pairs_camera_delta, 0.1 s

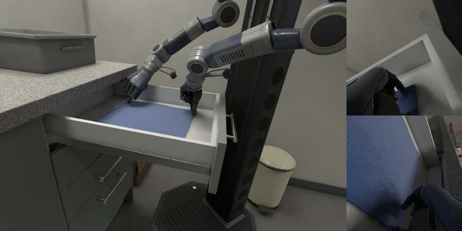R -179 -72 823, -50 71 49, -32 38 -87, 22, tips 15 21 124, 15 72 125, 6 44 75, -10 41 66, -22 39 60. L 79 -24 755, -7 91 41, 2 41 -91, 22, tips 15 -21 124, 15 -73 125, 7 -43 74, -10 -40 66, -22 -39 60. Camera 1067, 7 -91 -41

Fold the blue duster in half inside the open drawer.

R: position x=-1 y=+2 z=+1 grip=+1 thumb thumb_x=+0 thumb_y=+0 thumb_z=+0 index index_x=+0 index_y=+0 index_z=+0 middle middle_x=+0 middle_y=+0 middle_z=+0 ring ring_x=+0 ring_y=+0 ring_z=+0 little little_x=+0 little_y=+0 little_z=+0 | L: position x=+0 y=+3 z=+1 grip=-1 thumb thumb_x=+0 thumb_y=+0 thumb_z=+0 index index_x=+0 index_y=+0 index_z=+0 middle middle_x=+0 middle_y=+0 middle_z=+0 ring ring_x=+0 ring_y=+0 ring_z=+0 little little_x=+0 little_y=+0 little_z=+0
